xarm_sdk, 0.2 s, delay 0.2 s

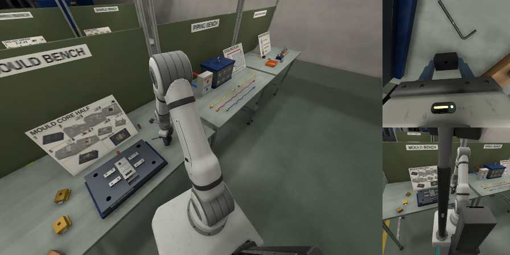R 530 -3 37, 0 0 -100, 74 -67 0, 58. Base. Head -29 47. Camera -6 112 714, 60 -33 -73, -48 -88 0
arm.set_servo_cartesian([529.6, -3.0, 36.6, -179.9, -0.3, 48.0])
arm.set_gripper_position(446)
base.move(0.0, 0.0, 0.0)
head.move(-28.7, 46.9)

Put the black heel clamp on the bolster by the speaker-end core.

arm.set_servo_cartesian([526.9, 2.0, 61.3, -179.9, -0.3, 51.0])
arm.set_gripper_position(368)
head.move(-28.6, 47.0)
